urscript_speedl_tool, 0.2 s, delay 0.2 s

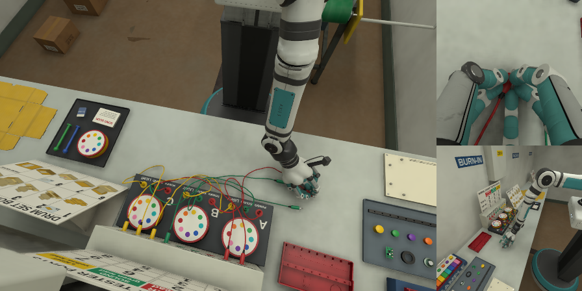R 267 798 161, 52 71 -47, -80 22 -56, 15, tips 0 -16 145, 13 -4 144, 9 12 145, -7 14 145, -14 -8 145. Base. Camera 819, -5 92 39, 100 6 0

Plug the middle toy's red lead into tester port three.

speedl(in_tool([0.037, -0.015, -0.042, 0.00, 0.00, 0.00]), a=5)
rq_move(255)
set_thumb([0.000, 0.000, 0.000])
set_index([0.000, 0.000, 0.000])
set_middle([-0.002, 0.001, 0.005])
set_ring([0.000, 0.000, 0.000])
set_little([0.000, 0.000, 0.000])
set_base([0.000, 0.000, 0.00])
